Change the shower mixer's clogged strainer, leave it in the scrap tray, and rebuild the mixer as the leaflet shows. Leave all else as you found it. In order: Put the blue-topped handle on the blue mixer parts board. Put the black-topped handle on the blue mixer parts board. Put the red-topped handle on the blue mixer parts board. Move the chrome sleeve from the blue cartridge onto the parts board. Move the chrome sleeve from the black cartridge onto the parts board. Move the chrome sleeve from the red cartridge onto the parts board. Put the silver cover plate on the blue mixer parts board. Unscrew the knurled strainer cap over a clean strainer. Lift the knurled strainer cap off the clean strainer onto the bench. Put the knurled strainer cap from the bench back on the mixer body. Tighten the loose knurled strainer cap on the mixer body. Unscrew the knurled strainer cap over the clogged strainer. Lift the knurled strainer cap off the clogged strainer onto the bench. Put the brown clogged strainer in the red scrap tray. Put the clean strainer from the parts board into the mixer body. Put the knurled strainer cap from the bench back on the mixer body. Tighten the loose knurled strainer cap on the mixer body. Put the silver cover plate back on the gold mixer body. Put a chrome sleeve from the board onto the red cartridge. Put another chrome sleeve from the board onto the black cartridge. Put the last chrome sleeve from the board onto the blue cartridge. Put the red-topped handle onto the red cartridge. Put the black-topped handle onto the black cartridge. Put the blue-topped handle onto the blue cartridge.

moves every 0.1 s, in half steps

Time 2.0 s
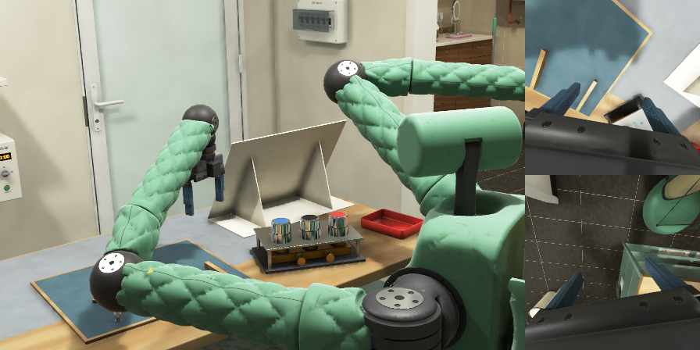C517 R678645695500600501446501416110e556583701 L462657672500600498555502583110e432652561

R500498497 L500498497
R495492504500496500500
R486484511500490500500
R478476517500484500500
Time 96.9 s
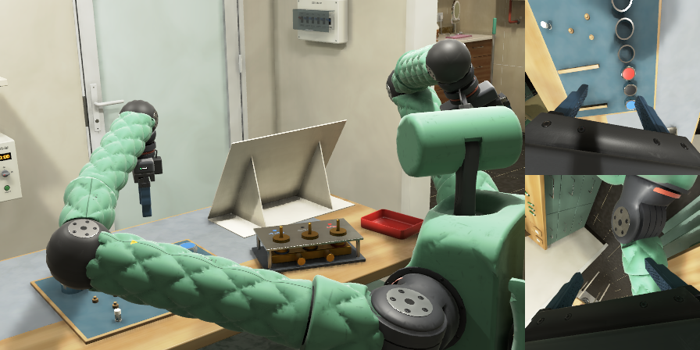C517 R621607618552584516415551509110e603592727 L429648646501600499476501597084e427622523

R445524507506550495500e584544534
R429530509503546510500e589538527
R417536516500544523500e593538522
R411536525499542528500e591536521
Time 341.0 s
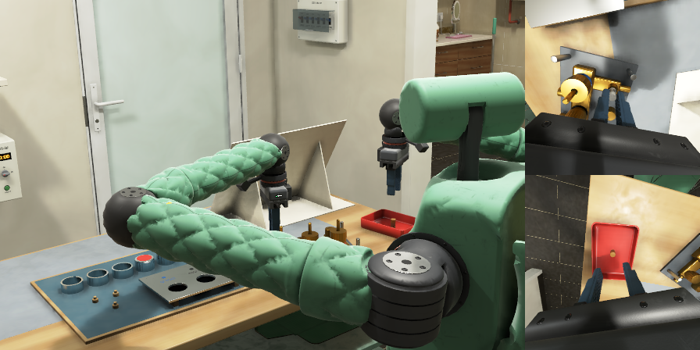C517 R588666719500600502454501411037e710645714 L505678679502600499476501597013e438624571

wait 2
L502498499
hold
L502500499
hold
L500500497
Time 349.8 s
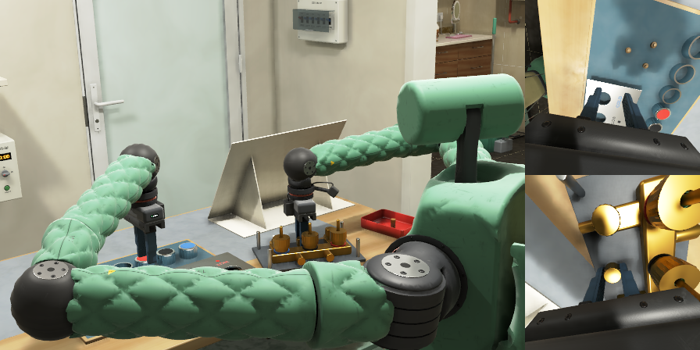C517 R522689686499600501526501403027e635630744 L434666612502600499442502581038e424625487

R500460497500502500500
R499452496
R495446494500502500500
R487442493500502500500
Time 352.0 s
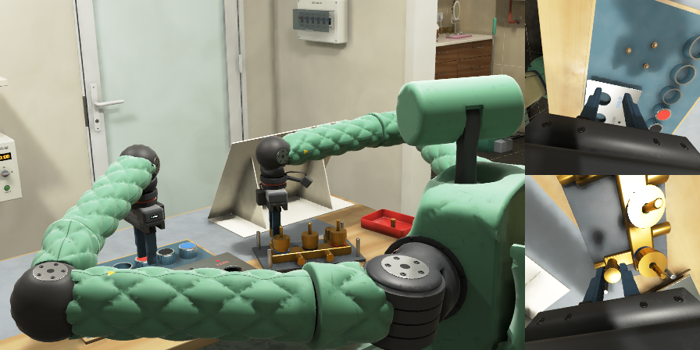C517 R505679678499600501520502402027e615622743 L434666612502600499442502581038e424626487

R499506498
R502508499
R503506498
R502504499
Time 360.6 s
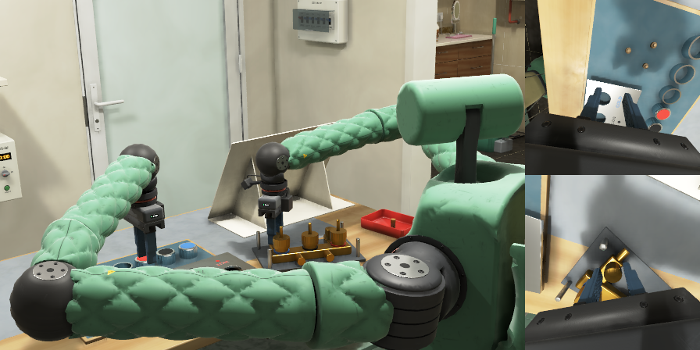C517 R507683679501600499526501597038e614616742 L434666612502600499442502581038e424625487

R502498499500402500500e491512502
R502498499498398501500
R500496497498400501500e493510500
R502498499500400500500
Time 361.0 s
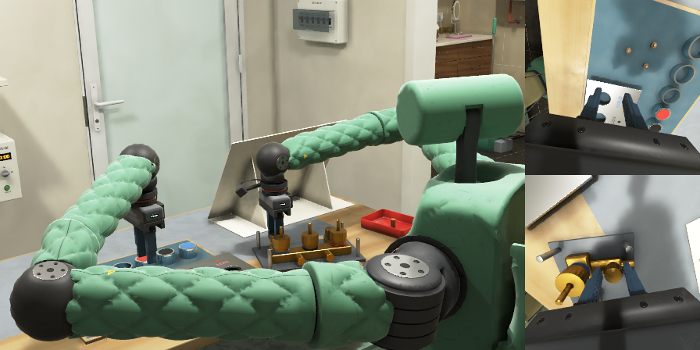C517 R507683679502600499456502590038e615618742 L434666612502600499442502581038e424625487

R502498499501400502500e490510500
R502498499500398500500
R502496499500400500500
R502498499500400500500e490510500
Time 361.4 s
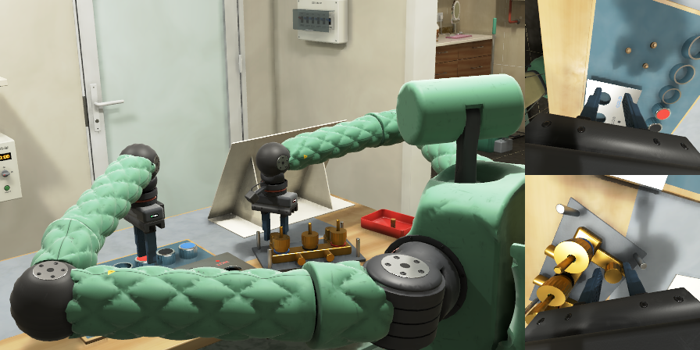C517 R506683680502600500408502538038e615620743 L434666612502600499442502581038e424625487

R500496497500398500500
R500496497500400500500
R500498497500400500500e491510502
R502498499500400500500
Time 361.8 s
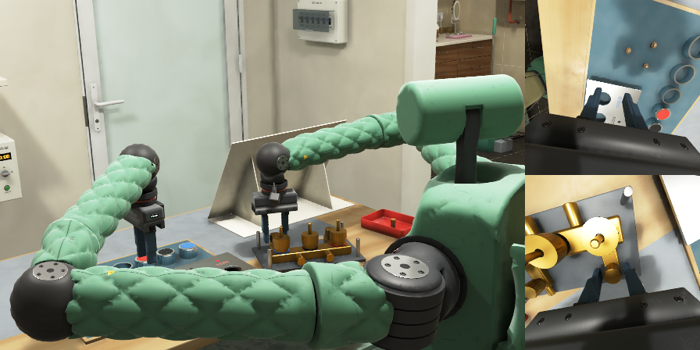C517 R505684680501600501406501466038e615622743 L434666612502600499442502581038e424625487

R502496499500400500500
R502496499500398500500e493510500
R502498499500400500500
R502496499500402500500
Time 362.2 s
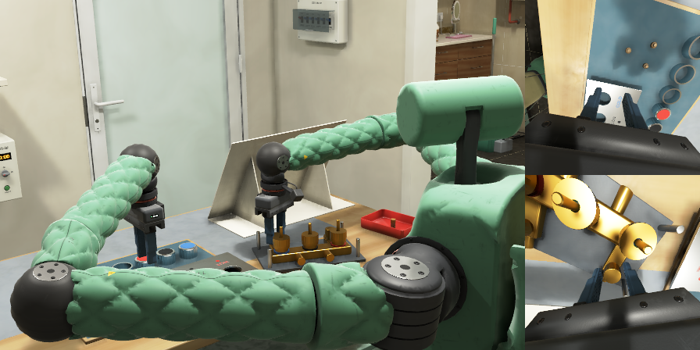C517 R505683679500600502452501412038e615623743 L434666612502600499442502581038e424626487

R502496499500408500500e490508500
R500498497500418500500
R500498497500436500500
R500498497500452500500
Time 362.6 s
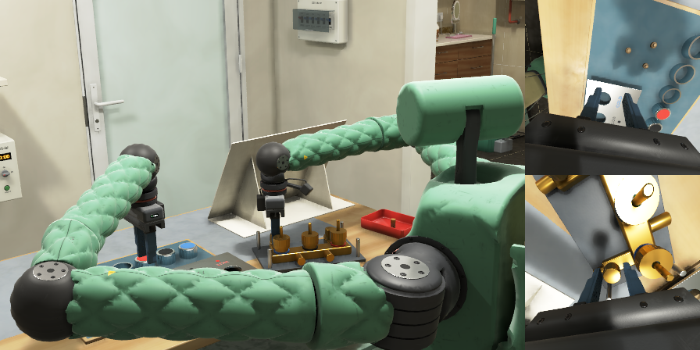C517 R505683678499600501509501400038e614625743 L434666612502600499442502581038e424625487

R500496500501474502500
hold
R502498499
R502498496500502500462
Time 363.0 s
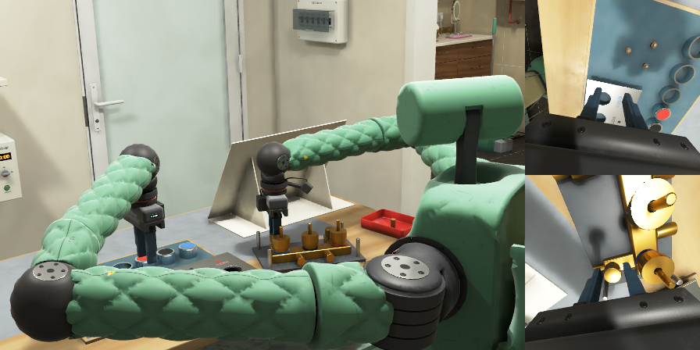C517 R505683678498600501520502402038e615625743 L434666612502600499442502581038e424625487

hold
hold
hold
hold
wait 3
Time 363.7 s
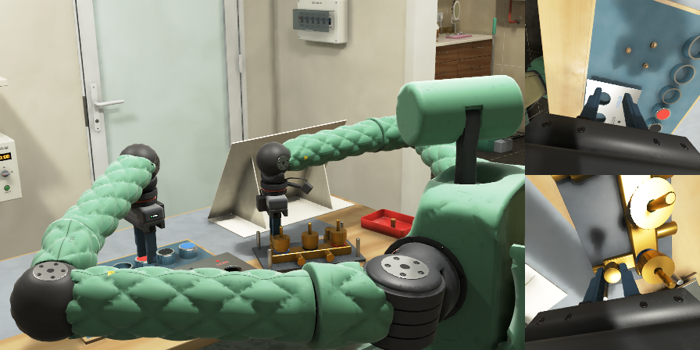C517 R505683678498600501520501402027e615625743 L434666612502600499442502581038e424625487

R500498497500514500500e490496500
R500498497500532500500
R500498497500552500500
R500498497500568500500
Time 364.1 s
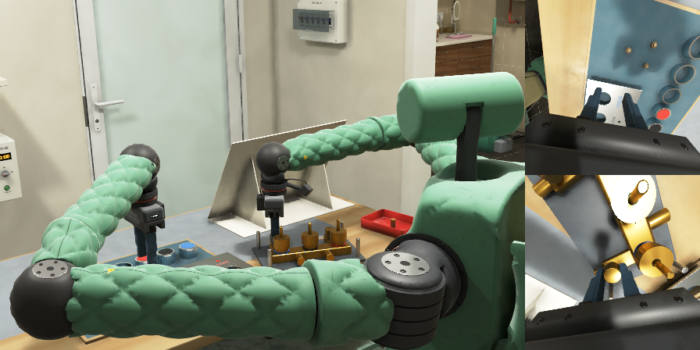C517 R505683679499600502493501400027e614624743 L434666612502600499442502581038e424625487

R502498496500582500500e490496497
R502498496500590500500
R502498496500594500500
R502498496500594500500e492496499
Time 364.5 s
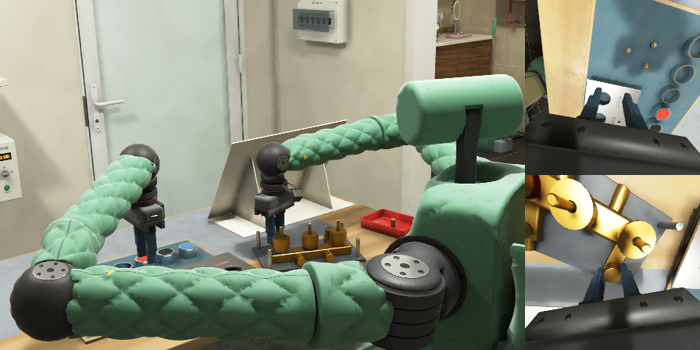C517 R505683680500600502434501425027e615623743 L434666612502600499442502581038e424625487

R502498496500596500500
R502498496500594500500
R502498496500596500500e492496499
R502498496500596500500
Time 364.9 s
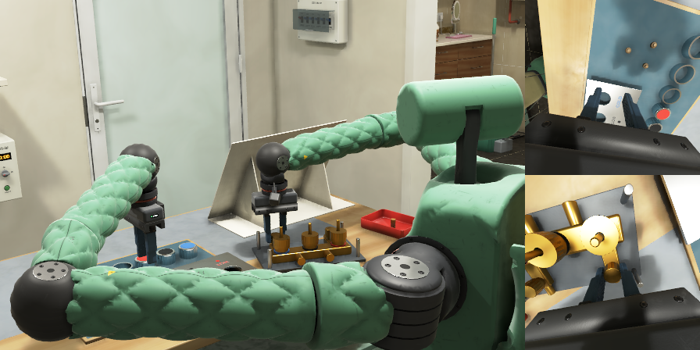C517 R505683680501600502402501482027e614622743 L434666612502600499442502581038e424625487

R502498496500594500500
R502498496500596500500e492496499
R502498496500594500500
R502498496500596500500
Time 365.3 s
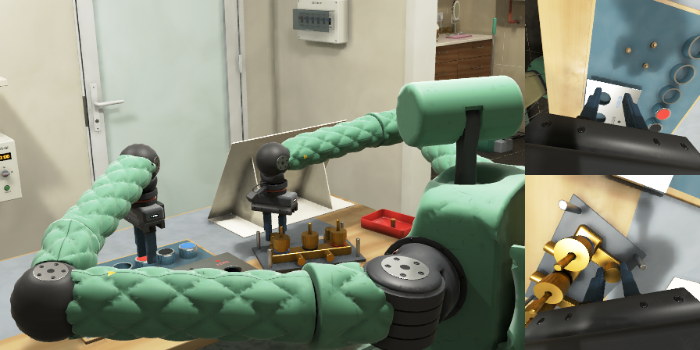C517 R506683680502600500413501549027e615620742 L434666612502600499442502581038e424626487

R501498494500594500500e492494499
R501498494500594500500
R501498494500594500500
R502496496500596500500e492496499
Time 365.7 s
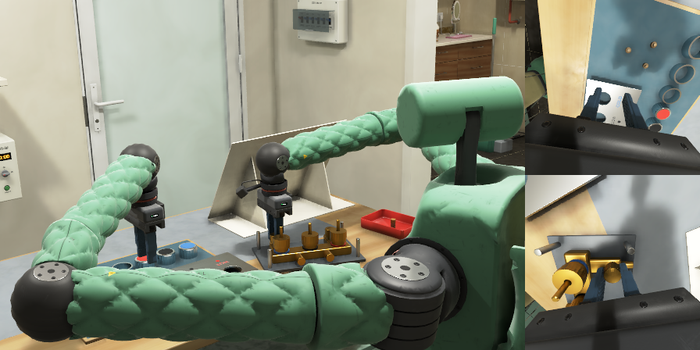C517 R507683680502600499463501593027e615619742 L434666612502600499442502581038e424626487

R502496496500596500500
R502496496500594500500
R502496496500594500500e490492500
R502496496500594500500
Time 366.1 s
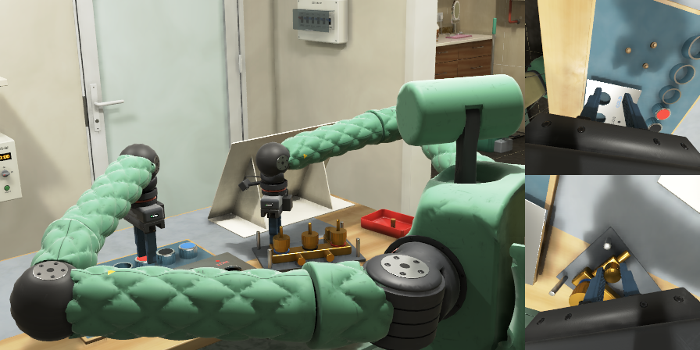C517 R507683679501600498529501596027e615617742 L434665612502600499442502581038e424625487

R502496496500594500500
R502496496500594500500e490496497
R502496496500596500500
R502496496500596500500
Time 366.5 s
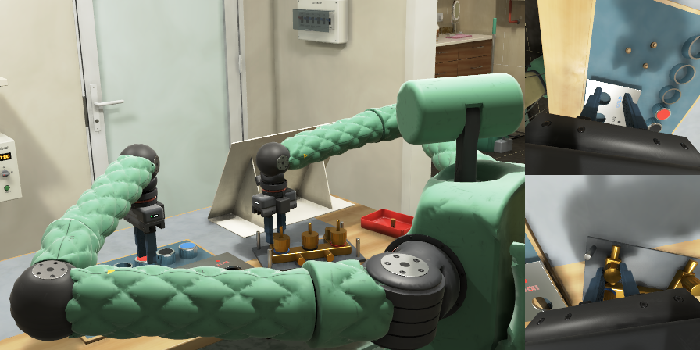C517 R507684678499600498583502556027e615615742 L434666612502600499442502581038e424625487

R502496496500594500500e489492496
R502496496500592500500
R502498496500588500500
R501498494500578500500e486494498
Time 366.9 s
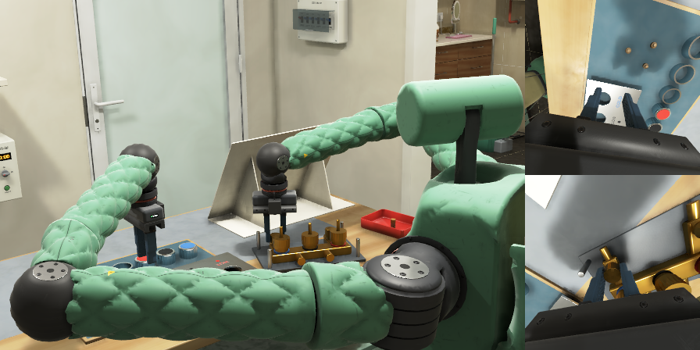C517 R506684678498600499600502495027e615614741 L434665612502600499442502581038e424625487

R502498496500562500500
R502498496500544500500
R502496496500524500500
hold
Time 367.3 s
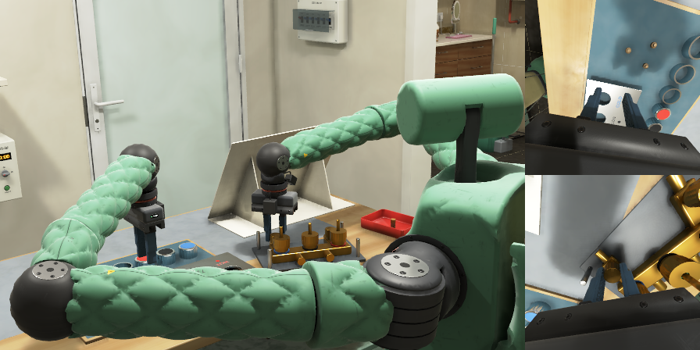C517 R506684678498600499595502469027e615612741 L434666612502600499442502581038e424625487

R502496496500502500500
hold
R500496497
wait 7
R500498497500500500514
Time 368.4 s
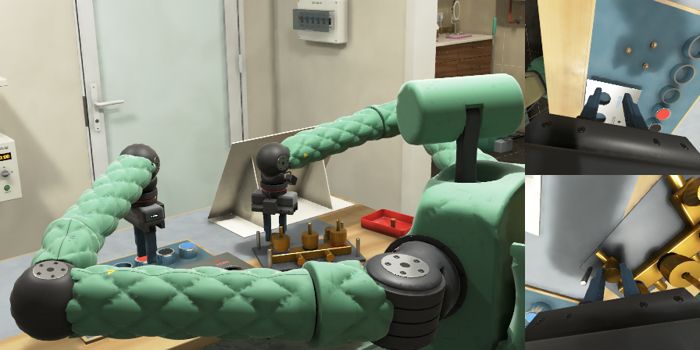C517 R506684678498600499595502468027e615612741 L434666612502600499442502581038e424625487

R500498497500500500511
hold
R502496499
hold
R502496499500490500500
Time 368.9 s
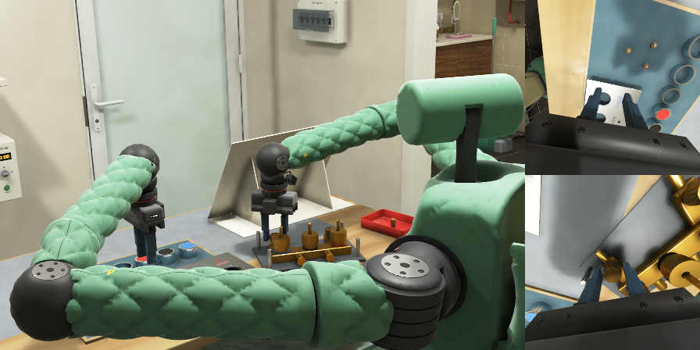C517 R506684678498600499595501468038e615612741 L434666612502600499442502581038e424625487

R502498496500474500500
R502498496500452500500
R502498499500434500500
R502498499500418500500e490508500
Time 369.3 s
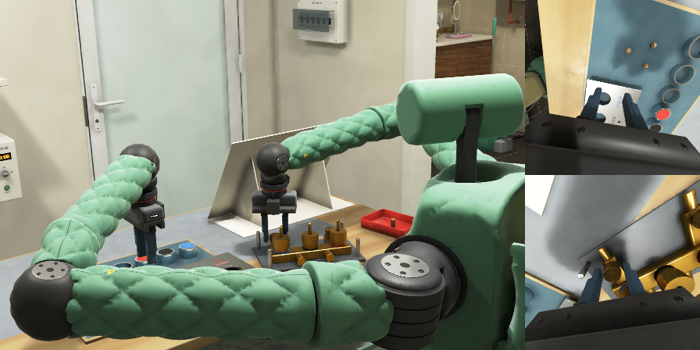C517 R506684678499600499600501499038e615614742 L434666612502600499442502581038e424625487

R502496499500408500500
R500496497500402500500
R500496497500402500500e490512503
R502498499500398500500
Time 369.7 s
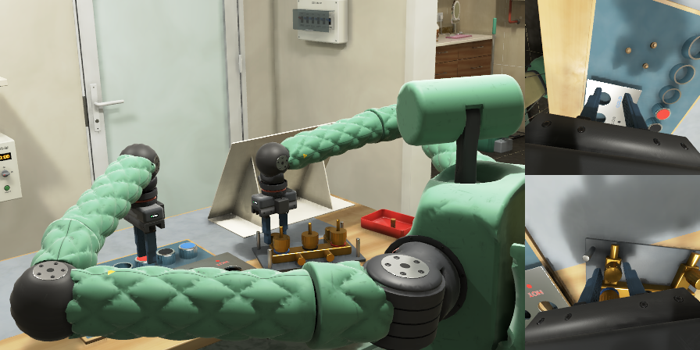C517 R507683678500600498577501563038e615616742 L434666612502600499442502581038e424625487

R502498499501400502500e491508502
R502500499501398502500
R502496499500400500500
R502498499500400500500e490512500
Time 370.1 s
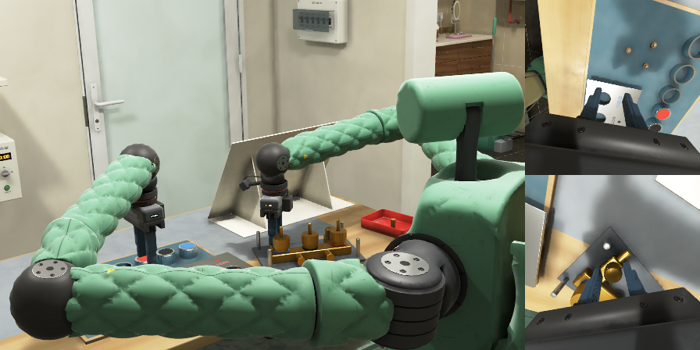C517 R507684679501600499516501599038e615617742 L434666612502600499442502581038e424625487

R500498497500400500500
R502496499500400500500
R502496499500400500500e493510500
R502496499500400500500
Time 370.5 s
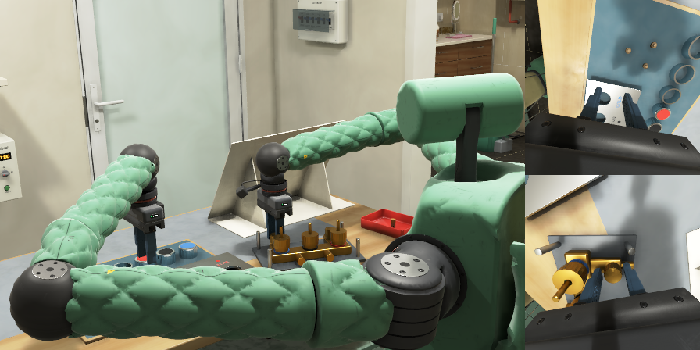C517 R507684680502600499446501584038e615619742 L434666612502600499442502581038e424625487

R502496499500400500500
R502498499500400500500e491510502
R500498497500398500500
R500498497500398500500
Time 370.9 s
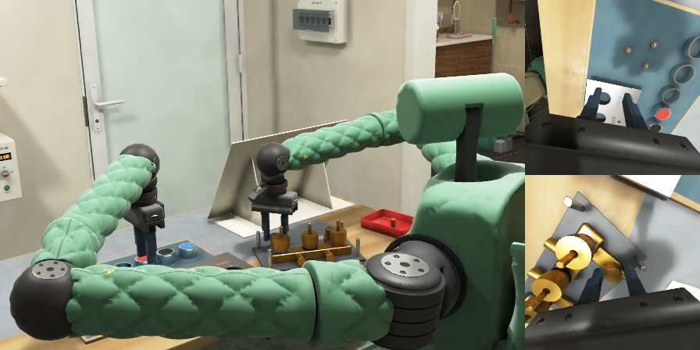C517 R506683680502600501404501527038e614620743 L434665612502600499442502581038e424625487

R500498497500400500500e490510500
R502496499500402500500
R503494498500400500500
R503496498500400500500e491510502
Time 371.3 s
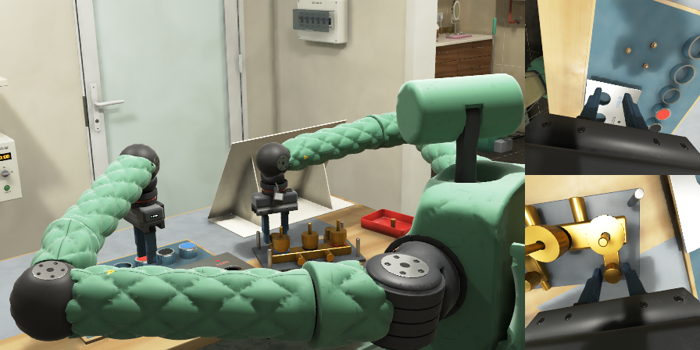C517 R505683680501600502410501456038e615622743 L434666612502600499442502581038e424625487

R500498497500400500500
R500498497500398500500
R500500497500402500500e490510500
R500498500500406500500
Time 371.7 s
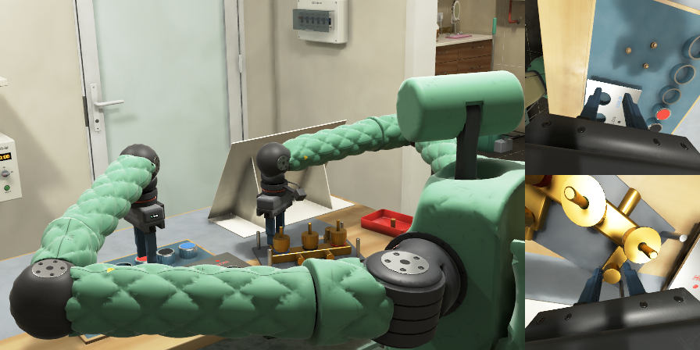C517 R505684679499600501461501408038e614624743 L434666612502600499442502581038e424624487

R502496499500412500500
R502496499500426500500
R500498497500446500500e492502499
R500498497501466502500
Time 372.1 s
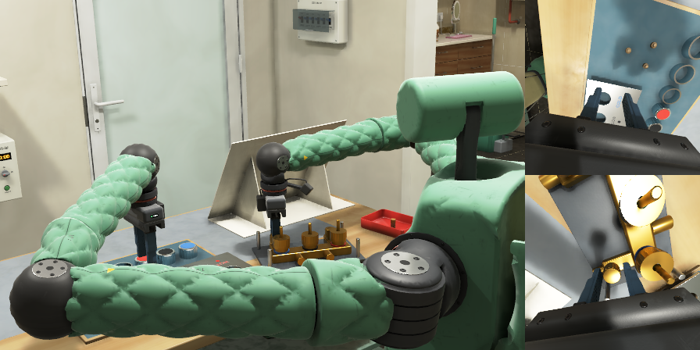C517 R505684678499600501514501401038e614625743 L434666612502600499442502581038e424625487

R502496499501486502500
R502494499
R502498499500500500462
R500498497
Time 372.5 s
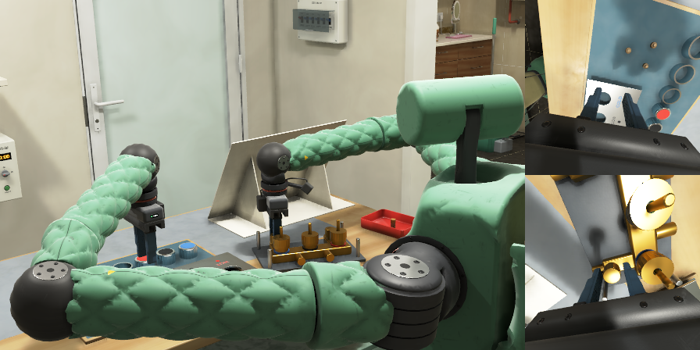C517 R505684678498600501520501402038e615624743 L434665612502600499442502581038e424625487

hold
hold
hold
hold
R502496496500516500500
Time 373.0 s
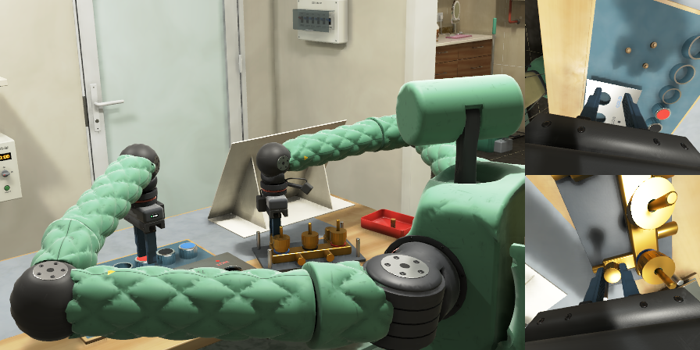C517 R505684678498600501520501402026e615624743 L434666612502600499442502581038e424625487

R502496496500532500500
R502496496500552500500
R502496496500568500500
R502496496500584500500e489494499
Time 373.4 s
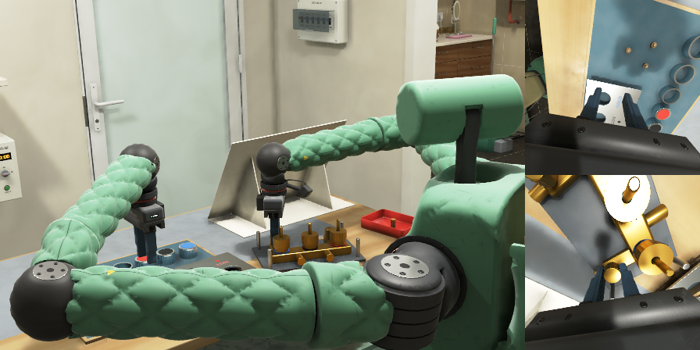C517 R505684679499600502487501401026e615625743 L434666612502600499442502581038e424625487

R502496496500592500500
R502498496500596500500
R502498496500596500500e489496499
R502496496500596500500
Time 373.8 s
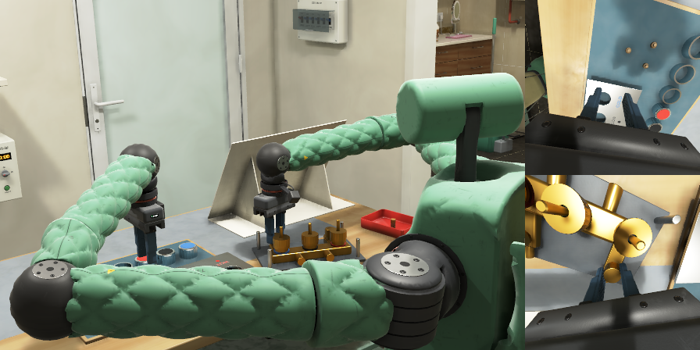C517 R505684680500600502428501431026e615623743 L434666612502600499442502581038e424625487

R502496496500594500500
R502496496500594500500e490496497
R502498496500596500500
R502496496500596500500
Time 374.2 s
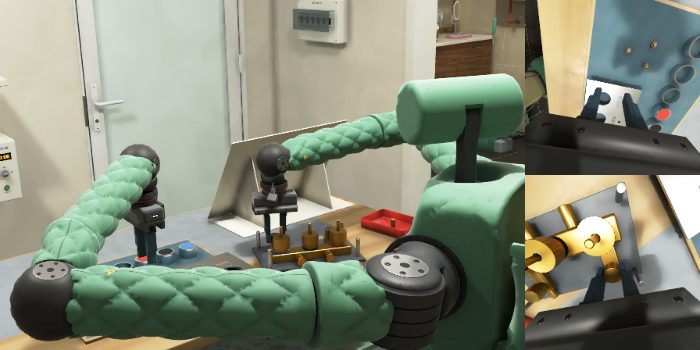C517 R506684680501600502400501490026e615621743 L434666612502600499442502581038e424625487

R502496496500596500500e492494499
R502496496500596500500
R502498496500596500500
R502498496498596501500e492496499
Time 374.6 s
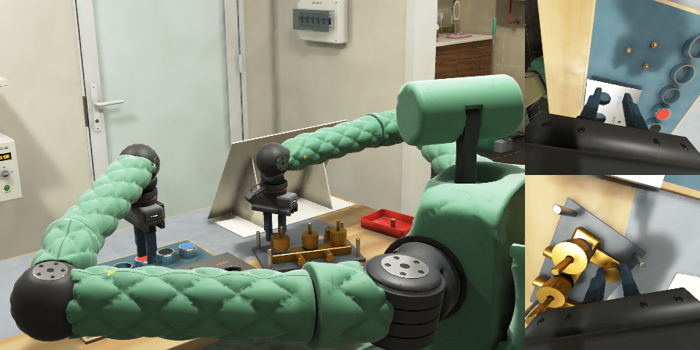C517 R506684680502600501417501555026e615620743 L434666612502600499442502581038e424625487

R501498494498596501500
R502498496500596500500
R500498497500596500500e489496499
R500498497500594500500
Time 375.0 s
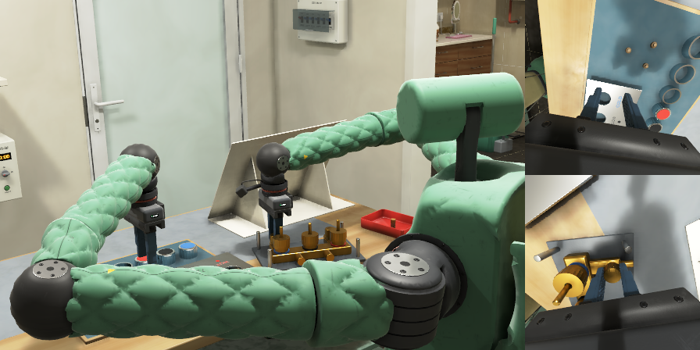C517 R507684680501600499470501595026e615619742 L434666612502600499442502581038e424625487

R500498497500596500500
R500498497500598500500e489494496
R500496497500594500500
R500496497500594500500
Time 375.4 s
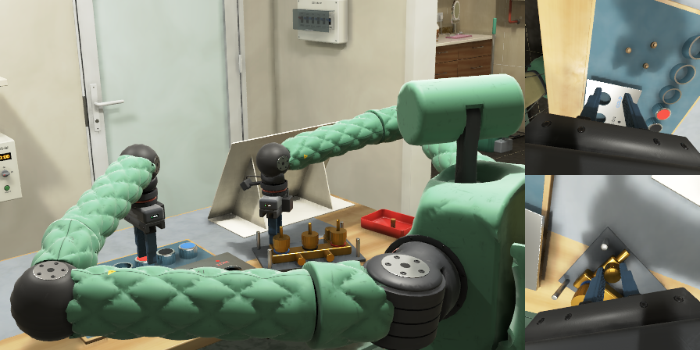C517 R507684679500600498537501593026e615617742 L434666612502600499442502581038e424626487

R500496497500594500500e489494499
R500496497500594500500
R500496497500596500500
R500496497500594500500e490494497
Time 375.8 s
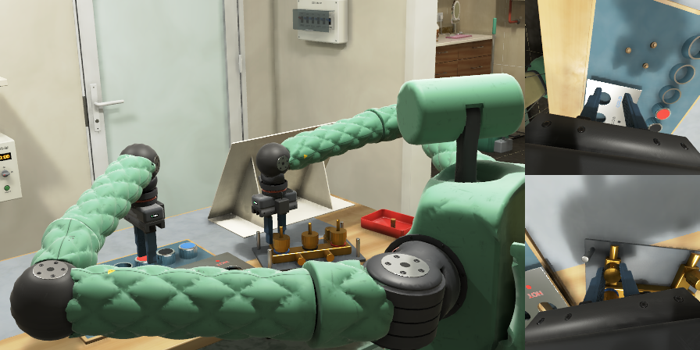C517 R507684678499600498587501549026e615615742 L434666612502600499442502581038e424625487

R500496497500592500500
R500496497500586500500
R500496497500578500500e489494499
R500496497500560500500
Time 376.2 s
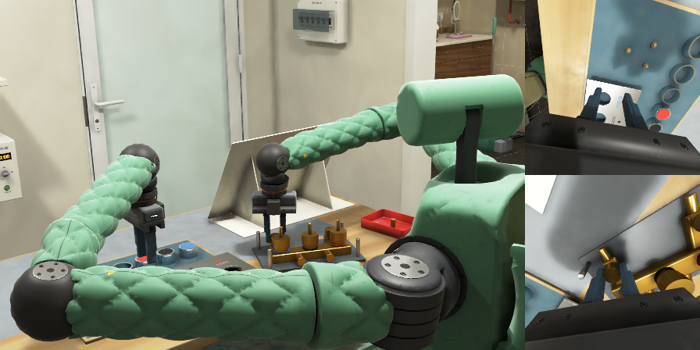C517 R506684678499600499599501489026e615614741 L434666612502600499442502581038e424625487

R500496497500544500500
R500496497500524500500
hold
hold
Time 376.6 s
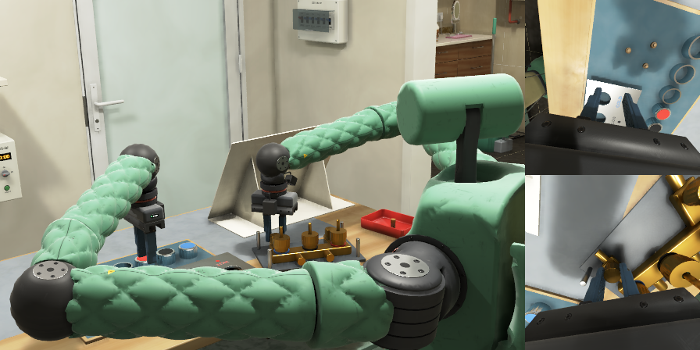C517 R506684678498600499595501468026e615613741 L434666612502600499442502581038e424625487

R500496497500500500514
R500496497500500500511
hold
hold
R502496499500496500500
